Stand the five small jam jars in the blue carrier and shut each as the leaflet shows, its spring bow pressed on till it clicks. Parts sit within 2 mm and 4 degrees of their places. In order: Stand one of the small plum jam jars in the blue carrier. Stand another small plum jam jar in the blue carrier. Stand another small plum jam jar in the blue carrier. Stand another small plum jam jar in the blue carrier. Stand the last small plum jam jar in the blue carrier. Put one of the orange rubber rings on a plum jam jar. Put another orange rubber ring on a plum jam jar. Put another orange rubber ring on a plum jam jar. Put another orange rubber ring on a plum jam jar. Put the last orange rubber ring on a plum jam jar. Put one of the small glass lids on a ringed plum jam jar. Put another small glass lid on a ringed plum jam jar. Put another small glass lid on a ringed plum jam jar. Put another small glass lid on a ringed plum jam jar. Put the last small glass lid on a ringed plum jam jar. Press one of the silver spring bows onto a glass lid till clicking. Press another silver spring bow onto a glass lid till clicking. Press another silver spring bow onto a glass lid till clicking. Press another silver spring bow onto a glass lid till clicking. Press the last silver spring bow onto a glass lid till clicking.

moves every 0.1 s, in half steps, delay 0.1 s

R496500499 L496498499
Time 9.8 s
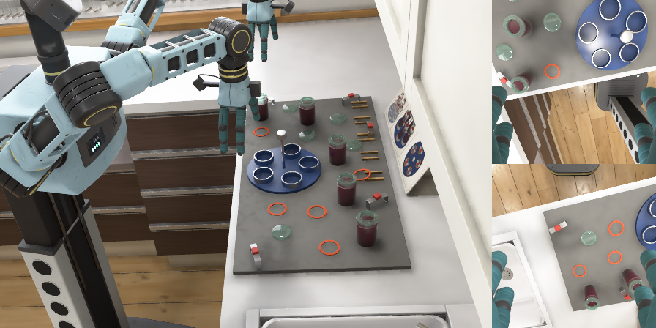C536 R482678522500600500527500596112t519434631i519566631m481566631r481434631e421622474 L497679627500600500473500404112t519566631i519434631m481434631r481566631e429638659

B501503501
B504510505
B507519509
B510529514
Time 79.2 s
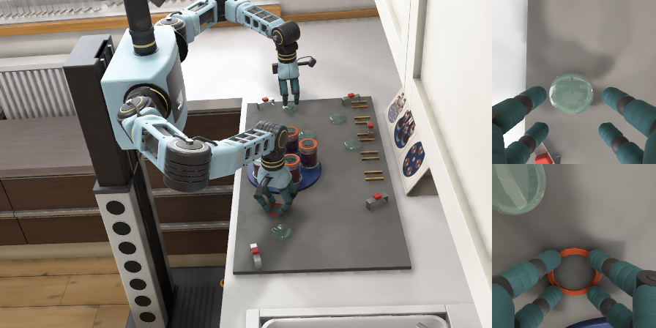C536 R498759553500600500410500543022t519481631i519519632m481520631r481481632e454679495 L514750678500600500508500400047t518532631i519468631m481468631r481531631e461689732

R498466501
R495438511
R491418527
R487408548e518458519
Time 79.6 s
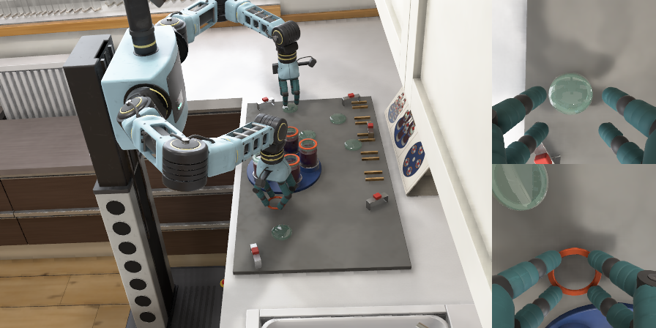C536 R497750555500600500410500543022t519481631i519520632m481520632r481481632e453676495 L514750677500600500508500400047t518532631i519468631m481468631r481531631e461689732

R481410570e531450529
R477420587e544446543
R473432598
R472448602
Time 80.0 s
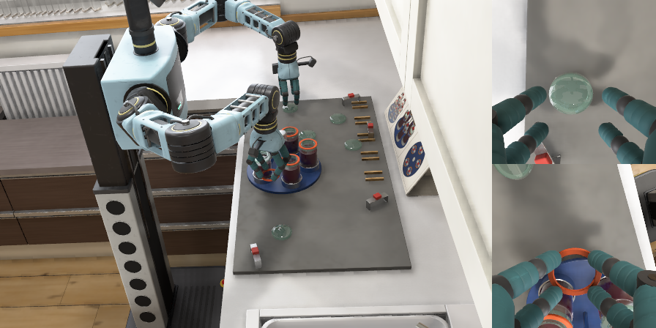C536 R494737566501600500410501543022t519482631i519520632m481520632r481481632e457670499 L514750678500600500508500400047t518532631i519468631m481468631r481531631e461689732

R473464598
R476484583
R481500563
R488506536
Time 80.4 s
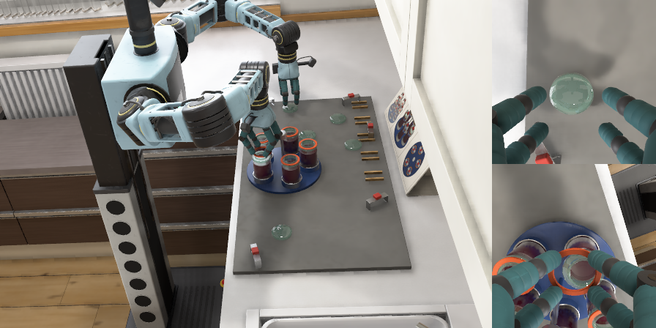C536 R490732584500600499410501543022t519482631i519520632m481520632r481481632e468662512 L514750678500600500508500400047t518532631i519468631m481468631r481531631e461689732

hold
hold
hold
hold
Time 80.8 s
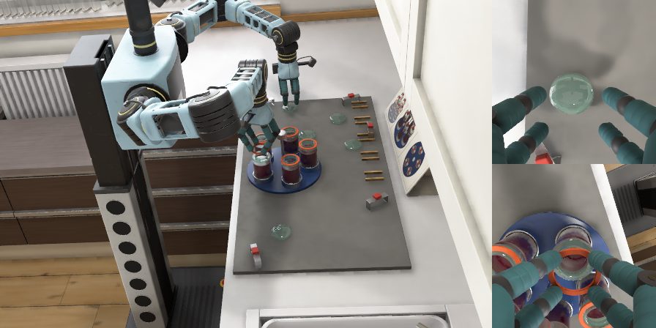C536 R489732586500600500410500543022t519482631i519520632m481520632r481481632e469662513 L514750678500600500508500400047t518532631i519468631m481468631r481531631e461689732

R499514498 L499524502
R499526496 L501546504
R499530496t500507498i500490497m500490497r500511497 L501554504
R499524498 L501542502
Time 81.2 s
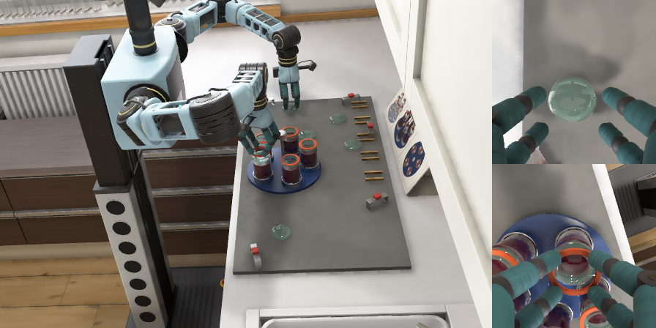C536 R490735585500600500410500543022t519482631i519520632m481520632r481481632e470663513 L515755678500600500508500400047t518532631i519468631m481468631r481531631e461690732

Rr500510497 L498524499
hold
hold
R498500499 L496500499
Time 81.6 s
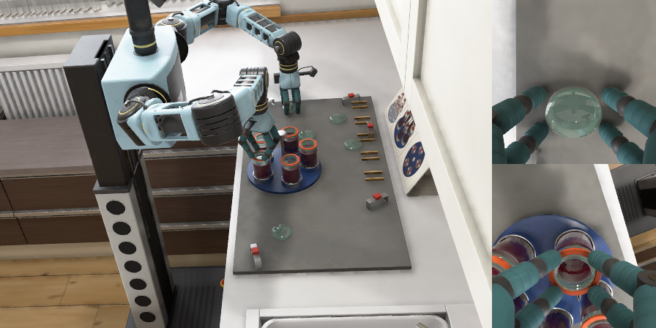C536 R490738585500600500410500543022t519482631i519520632m481520632r481481632e470664513 L515760678500600500508500400047t518532631i519468631m481468631r481531631e462692732

Ri500491497m500491497 Lt500495500i500505500m500505500r500495500
Rt499503499i500495498m500495498r500505498
Rt499495500i500503499m500503499r500497499 Lt500495500i500505500r500495500
Rt500490500i500508499m500508499r500491499 Lt500495500i500506500m500505500r500495500
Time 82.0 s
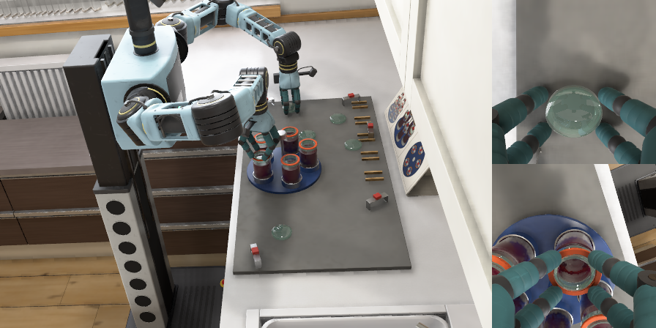C536 R490738585500600500410500543022t519482631i519520631m481521631r481481632e470664513 L515760678500600500508500400041t518528631i519470631m481472631r481528631e461692732

Rt500489500i500510500m500509500r500489500 Lt500495500m500500501r500501500
Rt500494500i500507500r500492500 Lt500501500i500506500m500499500r500501500
Rm500503500 Lt500499500i500502500m500502500r500498500
Rr500499500 Lt500496499i500507498m500509498r500492498
